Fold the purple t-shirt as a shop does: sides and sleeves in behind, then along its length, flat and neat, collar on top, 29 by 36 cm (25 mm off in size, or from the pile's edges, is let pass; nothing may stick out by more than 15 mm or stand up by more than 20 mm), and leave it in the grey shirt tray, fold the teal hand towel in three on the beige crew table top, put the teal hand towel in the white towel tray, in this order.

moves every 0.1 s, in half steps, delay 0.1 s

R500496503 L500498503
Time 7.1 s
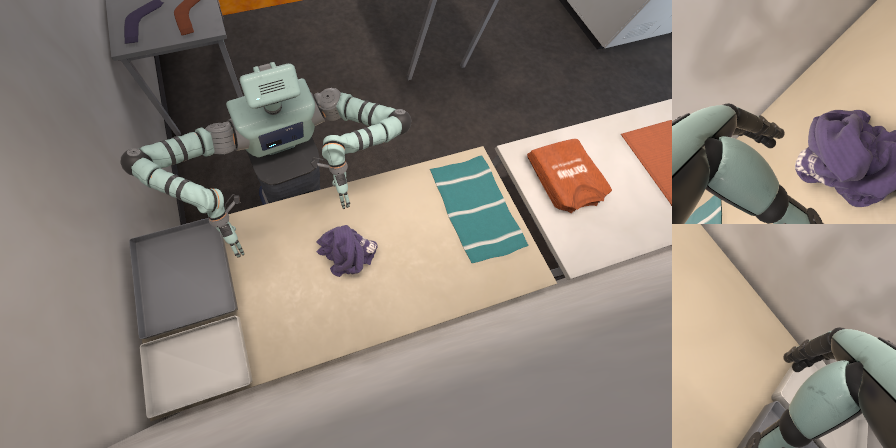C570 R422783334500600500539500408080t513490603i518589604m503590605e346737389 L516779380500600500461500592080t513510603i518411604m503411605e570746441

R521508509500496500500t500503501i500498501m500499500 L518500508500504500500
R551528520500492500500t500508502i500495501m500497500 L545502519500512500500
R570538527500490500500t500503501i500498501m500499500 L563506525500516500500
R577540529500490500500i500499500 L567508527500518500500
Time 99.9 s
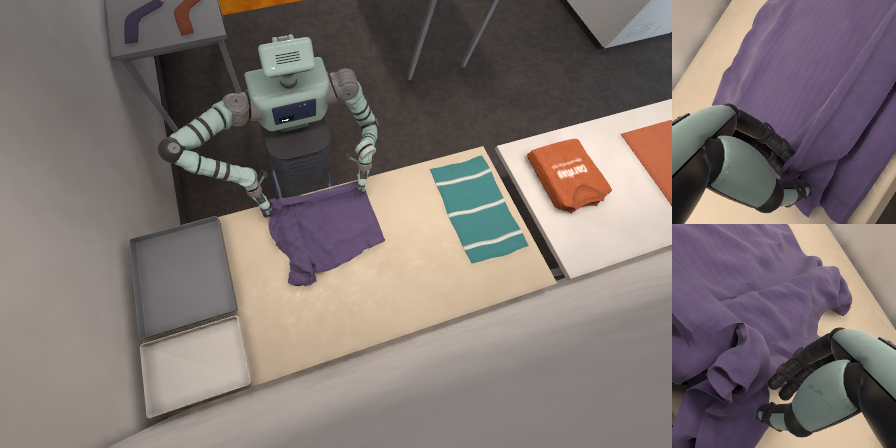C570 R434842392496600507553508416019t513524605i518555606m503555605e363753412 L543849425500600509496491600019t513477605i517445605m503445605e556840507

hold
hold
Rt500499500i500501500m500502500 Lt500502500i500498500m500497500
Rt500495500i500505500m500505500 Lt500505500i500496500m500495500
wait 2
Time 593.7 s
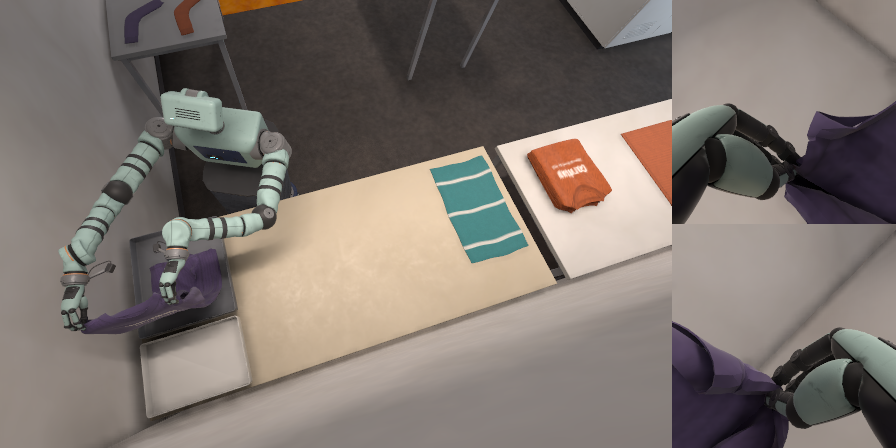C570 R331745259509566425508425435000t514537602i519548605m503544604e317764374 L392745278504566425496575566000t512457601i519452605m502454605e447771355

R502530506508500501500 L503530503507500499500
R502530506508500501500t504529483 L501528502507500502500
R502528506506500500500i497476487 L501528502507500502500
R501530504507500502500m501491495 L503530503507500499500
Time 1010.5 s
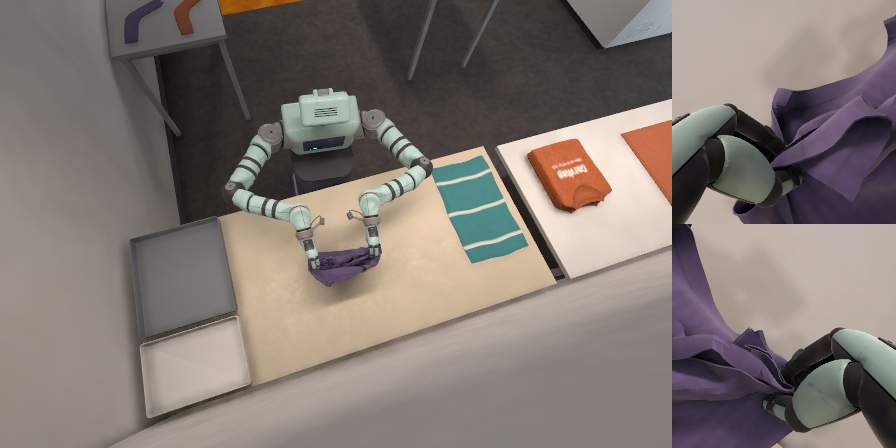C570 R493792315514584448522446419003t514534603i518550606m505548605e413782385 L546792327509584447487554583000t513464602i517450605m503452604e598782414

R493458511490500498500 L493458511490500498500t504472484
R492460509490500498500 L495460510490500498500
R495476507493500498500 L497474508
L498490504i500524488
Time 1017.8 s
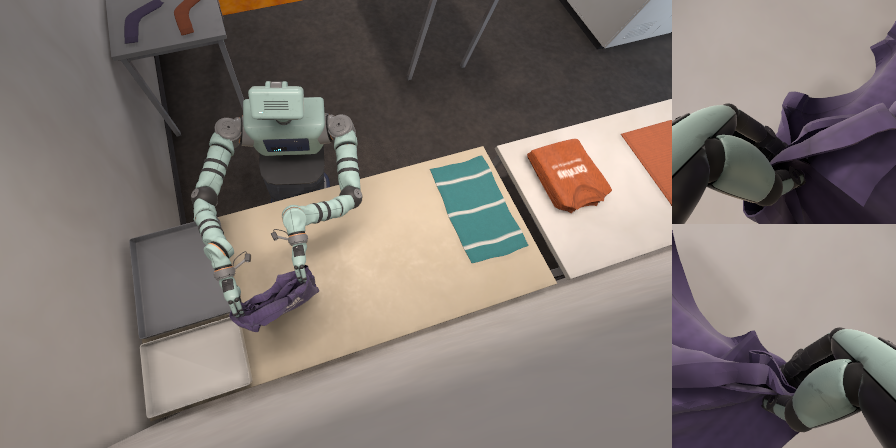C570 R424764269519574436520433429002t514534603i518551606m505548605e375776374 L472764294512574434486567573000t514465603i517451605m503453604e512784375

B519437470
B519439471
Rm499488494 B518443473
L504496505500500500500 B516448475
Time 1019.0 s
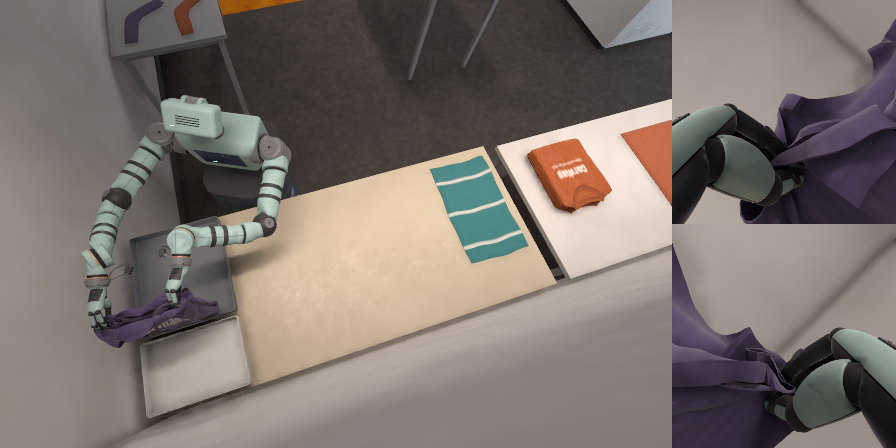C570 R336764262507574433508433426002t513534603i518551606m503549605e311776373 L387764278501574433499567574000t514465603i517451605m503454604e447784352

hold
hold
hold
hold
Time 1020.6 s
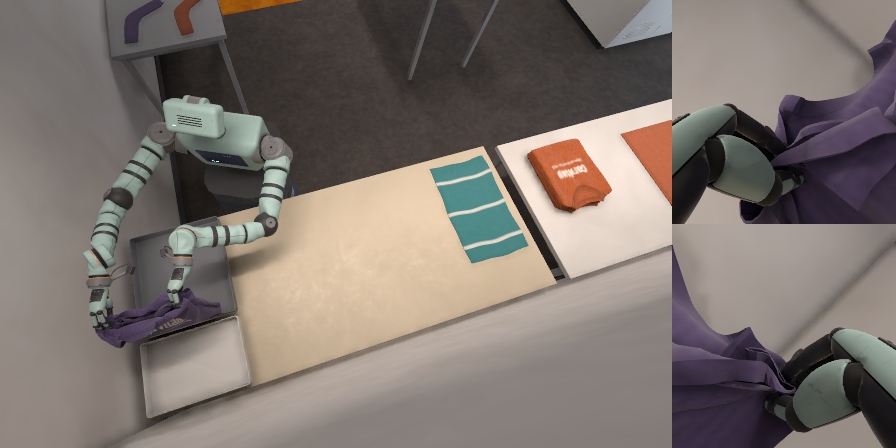C570 R336764262507574433508433426003t513534603i518551606m503549605e311776373 L387764278501574433499567574000t514465603i517451605m503454604e447784352

hold
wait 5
R503506500 L501506504
R505516496 L501516504
R505518496 L501518504500498500500
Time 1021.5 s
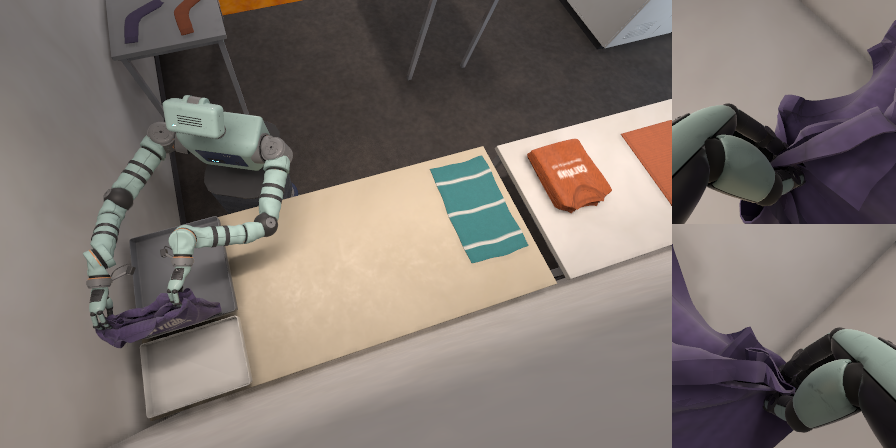C570 R336766261507574433508433426003t513534603i518551606m503549605e311777373 L387765278501574433499567574000t514465603i517451605m503454604e447785352

R505518496500498500500 L504518505
R506518498 L502518506500498500500
R504516499 L501518504
R503516500498500501500 L501518504
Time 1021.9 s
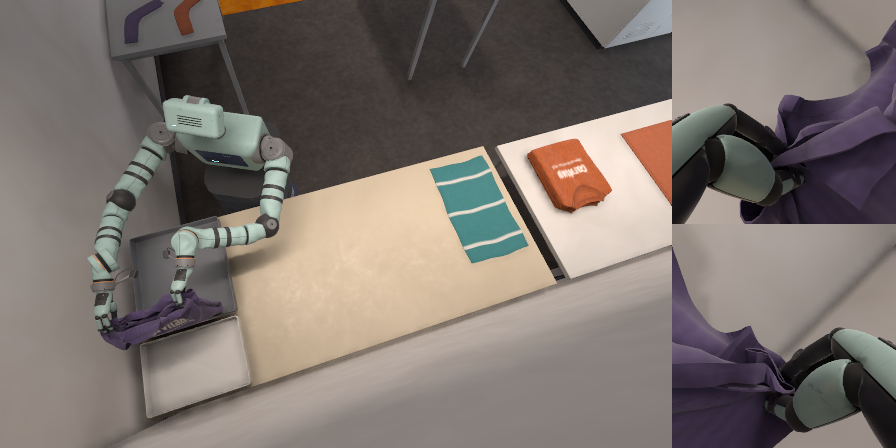C570 R337770260508574434508433426003t513534603i518551606m503549605e312779373 L388770278502574433498567574000t514465603i517451605m503454604e447789353

R503520503 L501518504500498500500
R501520504 L501520504
R501520504 L500522503
R502522506 L500522503
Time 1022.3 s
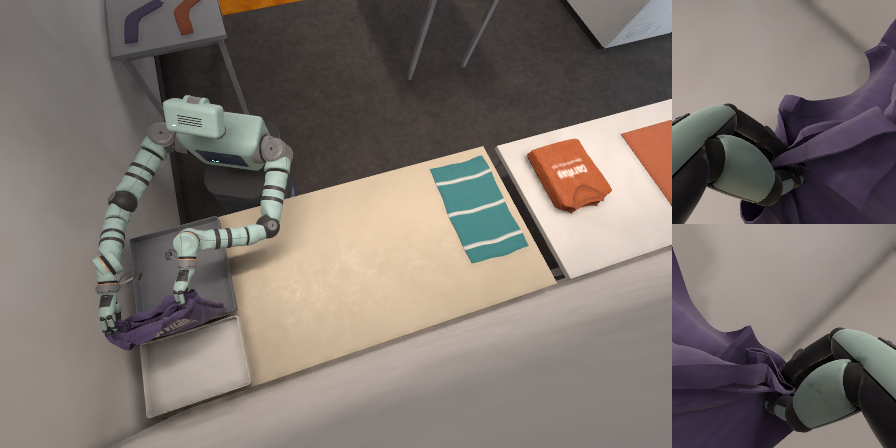C570 R337775259508574433509433427003t513534603i518551606m503549605e312783373 L388776279503574433497567574000t514465603i517451605m503454604e448792353

R502522506500498500500 L503522503
R501522504 L504522505e508510501
R501522504500500500500 L501522504e508508501
R502520506 L501522504
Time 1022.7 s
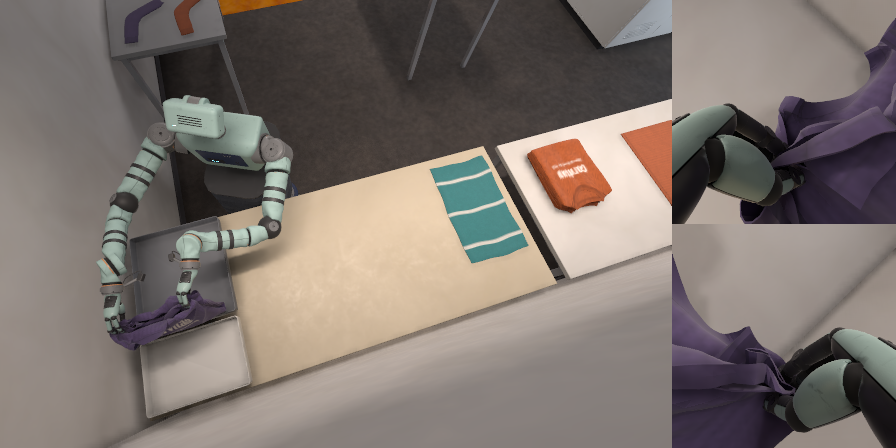C570 R337781259508574433509433426003t513534603i518551606m503549605e311786373 L388781279503574433497567574000t514465603i517451605m503454604e449795353

R502518506 L501518504
R501516507 L501516504
R501512507 L501512504
R499510508 L499508508
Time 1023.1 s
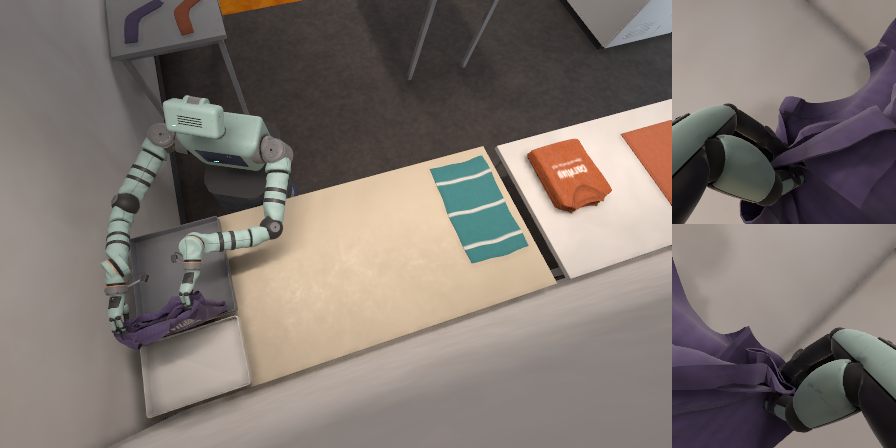C570 R337787260508574433509433426003t513534603i518551606m503549605e310789374 L387787279503574433497567574000t514465603i517451605m503454604e450798354

R500506513 L499506511
R497504518 L499506514
R495504522503500500500 L497504518501500502500
R495502525 L495502522
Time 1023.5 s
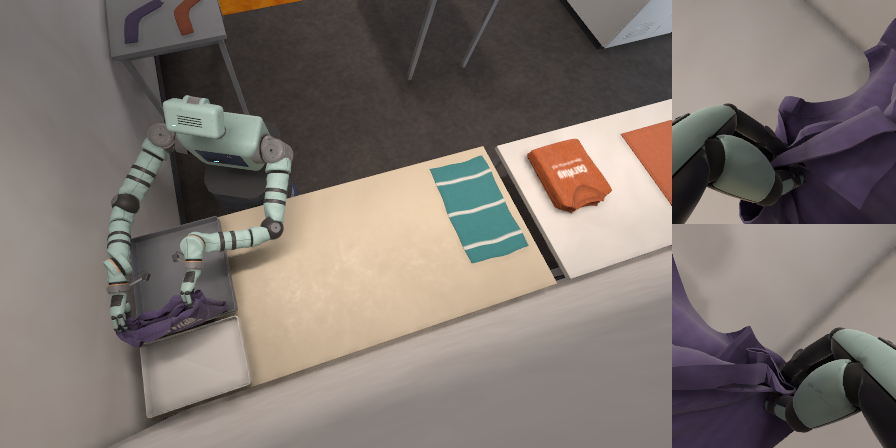C570 R336789263508575434509434426003t513534603i518551606m503549605e307792376 L387789282502575433497567574000t514465603i517451605m503454604e450800355

R495502528 L495502525
R495502528t504530483 L495502528502500499500
R495504528 L495502528
R493504529 L495504525
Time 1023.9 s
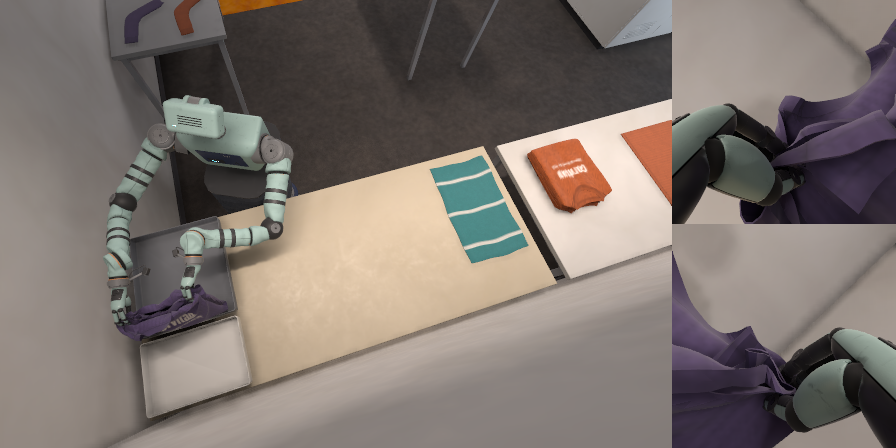C570 R335790267508575434509434426003t513534603i518551606m503549605e301796379 L385790286502575434497566575000t514465603i517451605m503454604e449803356

R494506526 L494506524
R494506524503500500500 L495506522e497506503
R495506522 L496508520501500502500e497504503
R498508523 L496508520503500500500
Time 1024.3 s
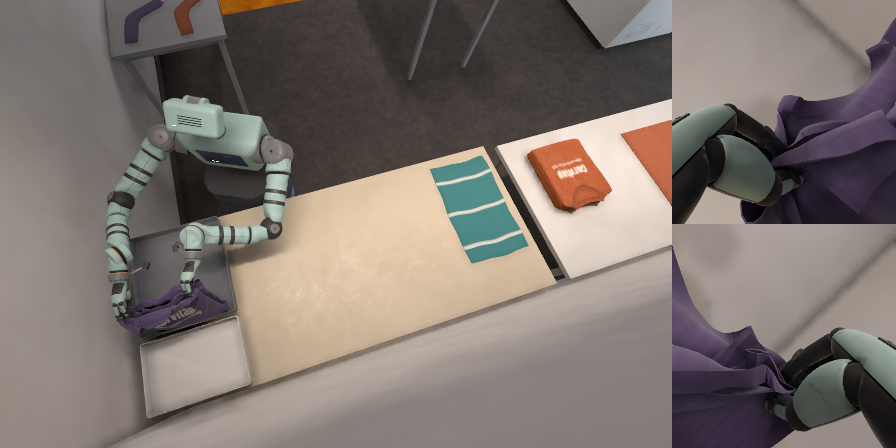C570 R333792273508576435510435425003t513535603i518551606m503549605e297798382 L384792291502575434497566575000t514465603i517451605m503454604e448806356

R497510524 L497510521
R495510522 L497512521
R497510521 L497510521
R497514521503500500500 L497512518501500502500
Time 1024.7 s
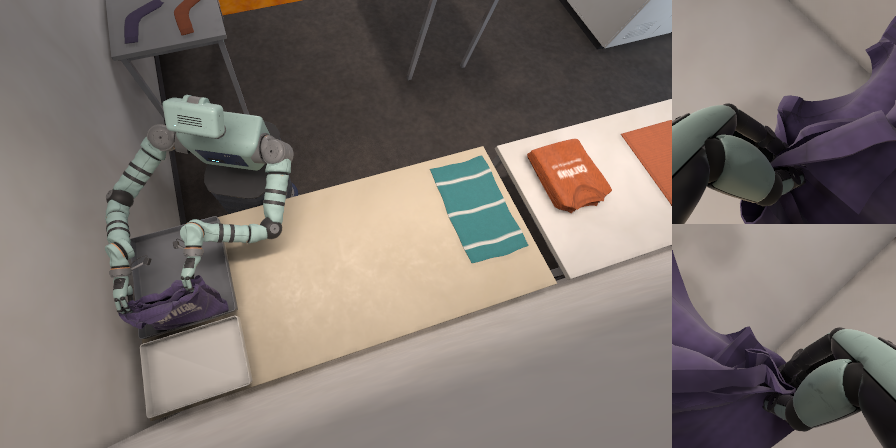C570 R332795277508576435509435425003t513535603i518551606m503549605e294802386 L382795295503576435497565576000t514465603i517451605m503454604e447809358

R496512520 L497512518
R498506513 L500506513
hold
R503496503
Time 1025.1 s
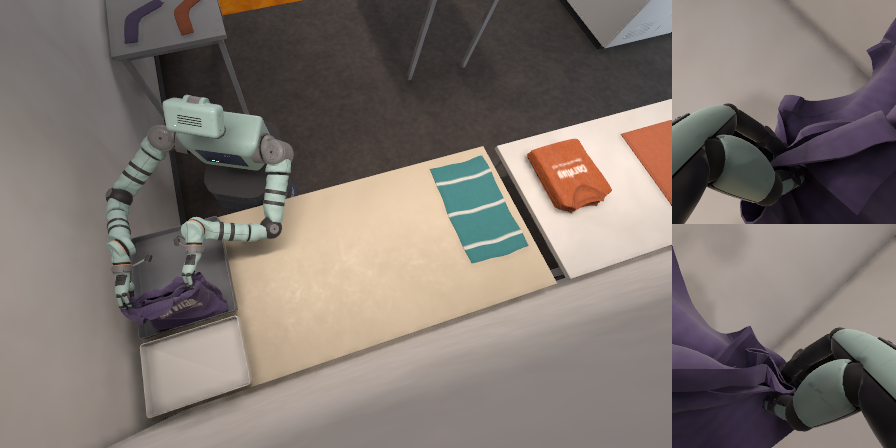C570 R330798280508577436510436424003t513535603i518551606m503549605e292803388 L382798298502576435497565576000t514465603i517451605m503454604e446811359

hold
hold
hold
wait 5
R501504510e495500504 L499504508
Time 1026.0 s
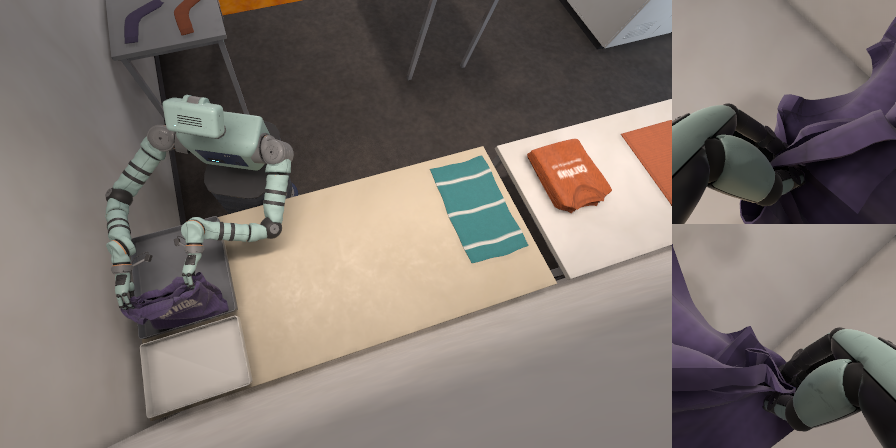C570 R331798280508577436510436424003t513535603i518551606m503549605e292803388 L382798298502576435497565576000t514465603i517451605m503454604e446811359

R499512517500502500500 L497512515502500499500
R496514520501502502500 L497514518503500500500
R497514518503502500500 L497514518
R497516518 L497516518503502500500
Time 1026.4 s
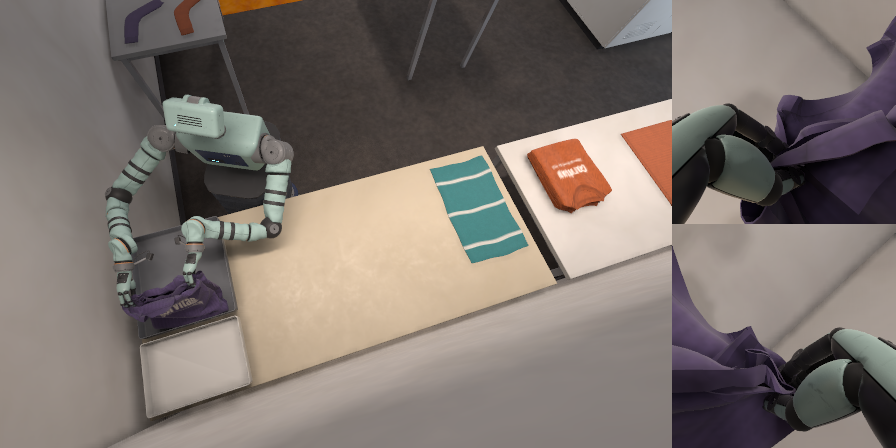C570 R329801283507577437509437423003t513534603i518551606m503549605e290805390 L381801301502577436497564577000t514465603i517451605m503454604e446815360

R497514518502502499500 L497516518
R497514518503502500500 L497514515e503506503
R498514520501502502500 L497516515e504506502
R498514520501502502500 L499516517503500500500
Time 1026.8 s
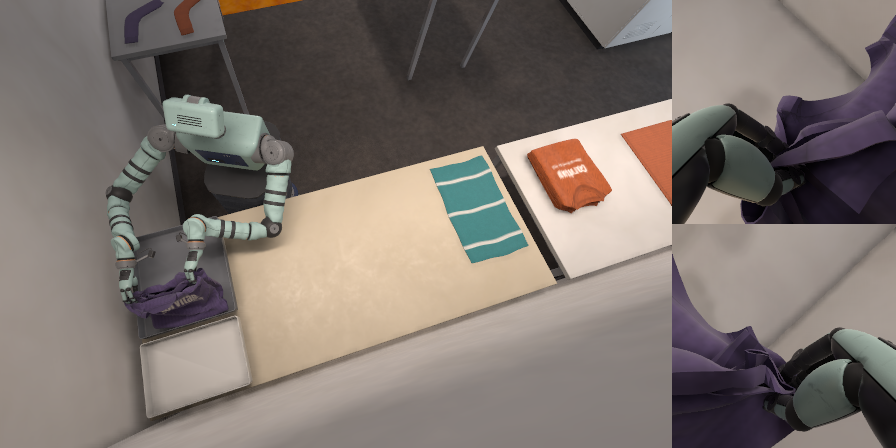C570 R329805287506578438508438422003t513534603i518551606m503549605e288808393 L380805304502578437498563578000t514465603i517451605m503454604e446817362

R499514517 L499514517503502500500
R499508511 L499506511
hold
hold
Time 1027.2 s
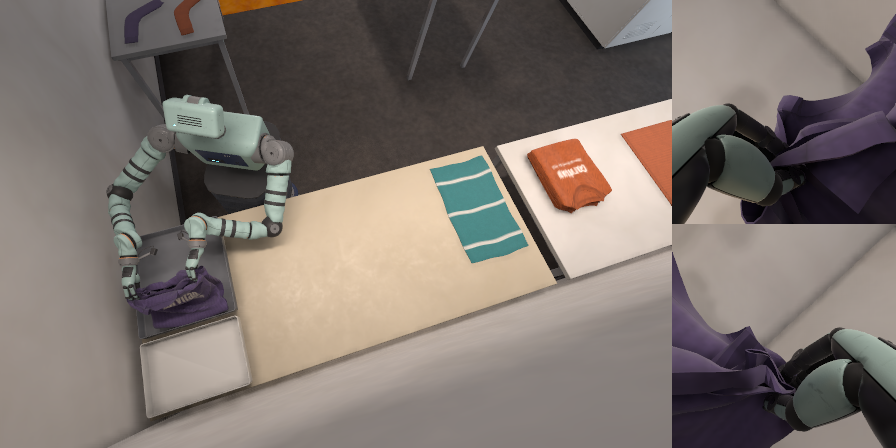C570 R328808289505579438508438422003t513534603i518551606m503549605e287810395 L379808306501579438498562579000t514465603i517451605m503454604e446819363

R501496502500502500500
hold
hold
hold
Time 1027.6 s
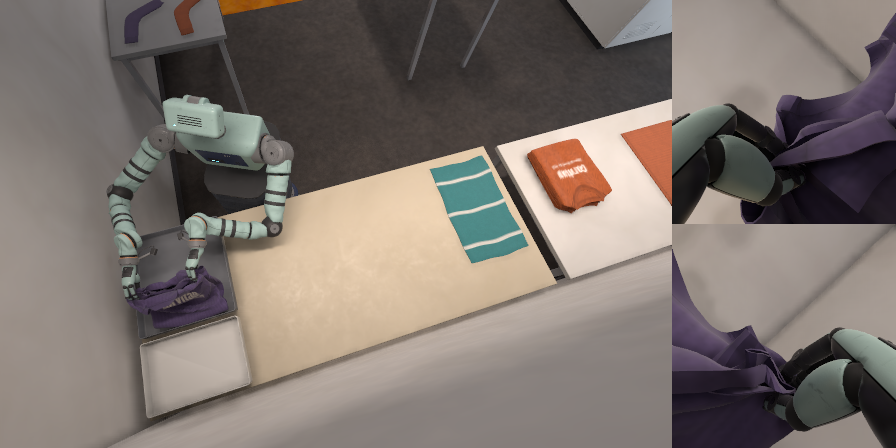C570 R328808289505579438507438422003t513534603i518551606m503549605e287810395 L379808306501579438498562579000t514465603i517451605m503454604e446819363

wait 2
R503496500 L503496500
R503496497 L503496497 B498499500
R506496495 L505496496 B497498500
R506494495 L506496495 B495498500
R505494490500500500500 L507496489 B494497500
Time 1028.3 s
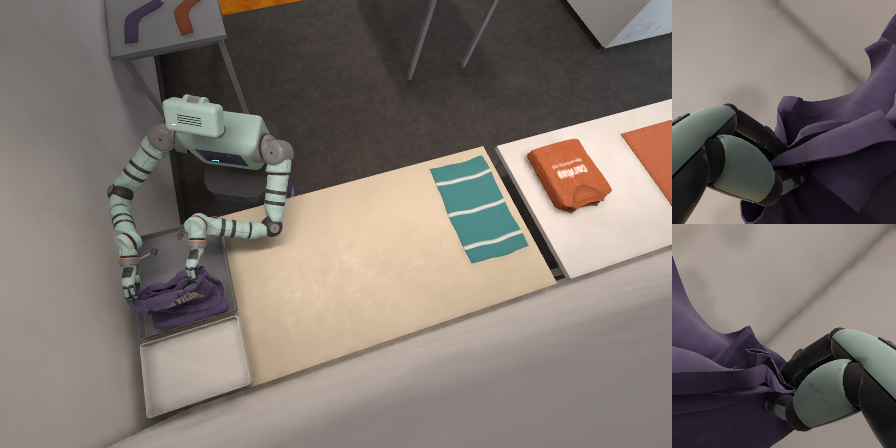C570 R328808289505579438507438422003t513534603i518551606m503549605e288810395 L379808306501579438499562579000t514465603i517451605m503454604e446818364

R508496488 L508496488 B493496500
R507496484 L507496484 B491496500
R507496481 L507496481 B490495500
R510494481 L510494481 B489494500
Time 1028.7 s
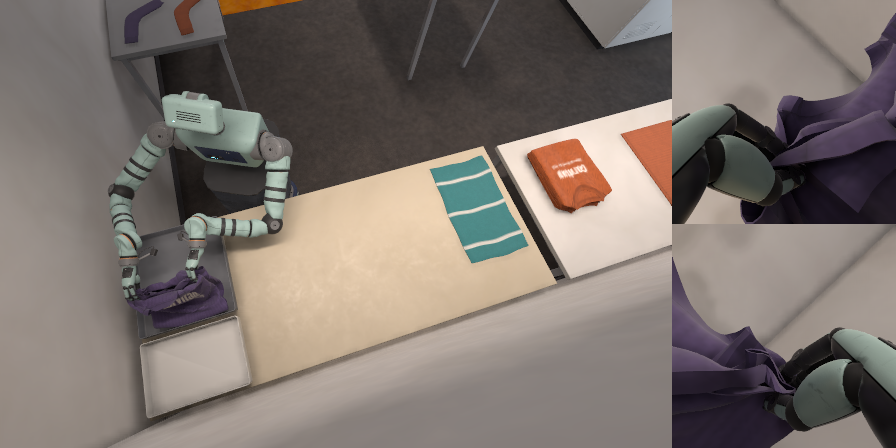C570 R328808289505579439507439421003t513534603i518551606m503549605e289809396 L379808306501579438498562579000t514465603i517451605m503454604e446817367

R509496479 L510496478 B488494500
R510496478 L509496477 B487494500
R510496475 L510496475 B487494500
R512494474 L512496474e512478490 B486493500
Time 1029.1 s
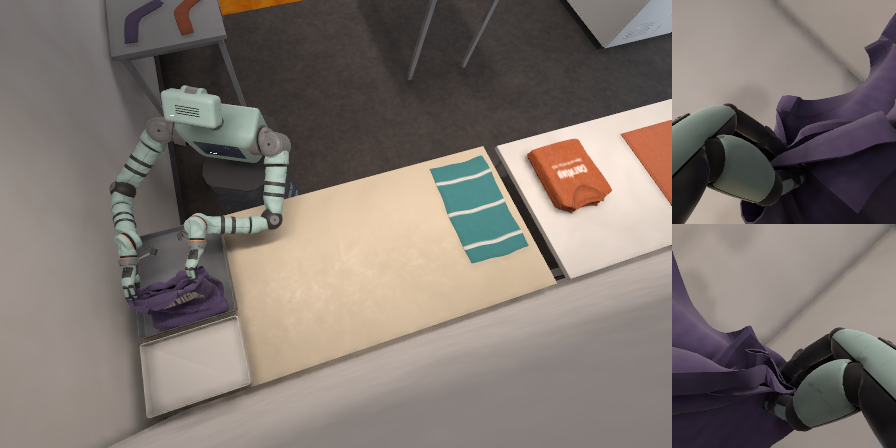C570 R328808289505579439507439421003t513534603i518551606m503549605e292807398 L379808306501579438498562579000t514465603i517451605m503454604e446814371

R511494472 L512496471 B486493500
R510494475 L511496472 B486493500
R511496472 L511496472 B485493500
R511496472 L512496474 B485493500
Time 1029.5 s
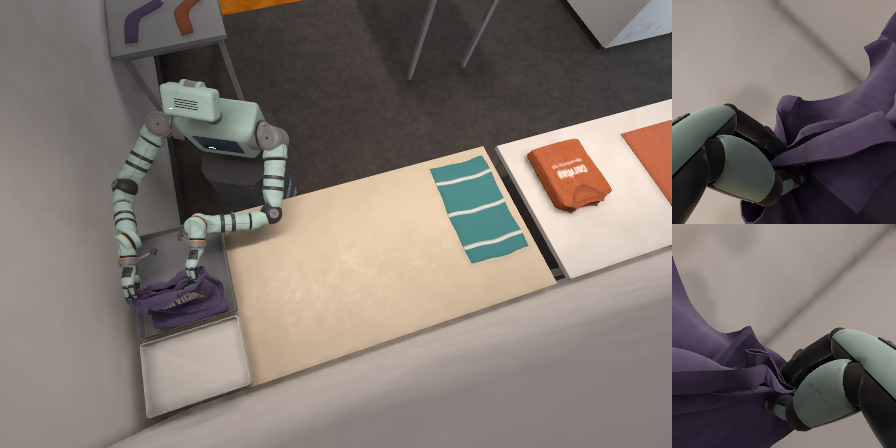C570 R328808289505579439507439421003t513534603i518551606m503549605e295805400 L379808306501579438498562579000t514465603i517451605m503454604e446810376

R510494475 L513496475 B486493500
R512496477 L510496475 B487494500
R510496475 L509496474 B488494500
R510496478 L509496477 B488494500
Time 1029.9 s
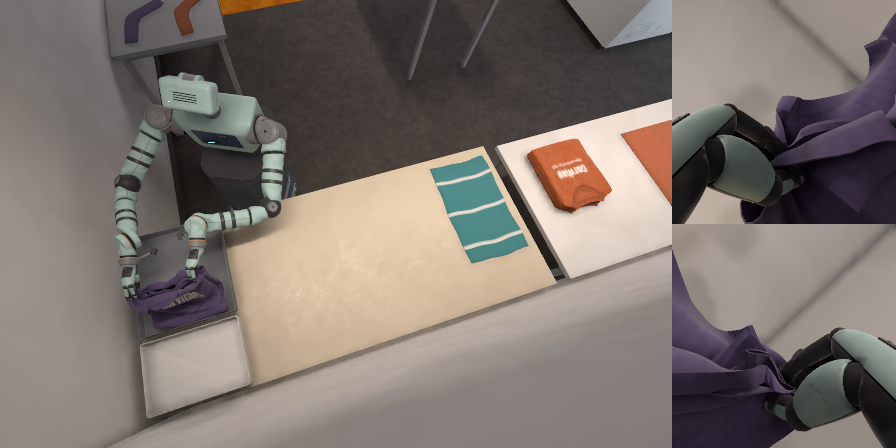C570 R328808289505579439507438421003t513534603i518551606m503549605e299801402 L379808306501579438498562579000t514465603i517451605m503454604e444807381

R507496481 L509496479 B489494500
R507494484 L508494485 B490495500
R508496485 L508496485 B491496500
R508496488 L507496486 B492496500
